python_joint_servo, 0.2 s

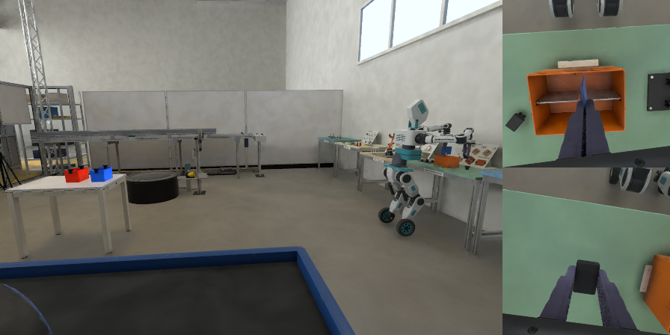R joints 93 58 -78 98 -86 104 -141, 464 -319 178, 0 0 -100, -4 100 0, 33. L joints 101 7 -82 74 -81 102 -104, 477 -8 219, -1 0 -100, -12 99 0, 2. Torso joints 306. Base. Camera -1950 -2941 596, 5 98 -19, 100 -5 -1
right.servo_j([1.622, 1.014, -1.365, 1.717, -1.509, 1.813, -2.463])
right.gripper.move(0.033)
left.servo_j([1.770, 0.117, -1.438, 1.287, -1.417, 1.779, -1.819])
left.gripper.move(0.002)
torso.move(0.306)
base.move(0.000, 0.000, 0.000)

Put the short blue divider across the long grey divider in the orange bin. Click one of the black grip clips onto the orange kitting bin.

right.servo_j([1.621, 1.015, -1.364, 1.718, -1.508, 1.812, -2.463])
right.gripper.move(0.020)
left.servo_j([1.771, 0.064, -1.438, 1.249, -1.428, 1.771, -1.885])
left.gripper.move(0.000)
